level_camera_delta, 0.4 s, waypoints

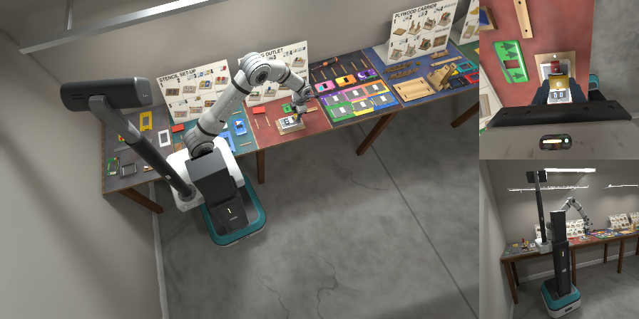R 226 1138 817, 1 100 -1, 26 -1 -97, 39. Base. Camera 1226, -8 90 43, 100 9 0

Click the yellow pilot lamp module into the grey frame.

R494514506500500500490 B500500500
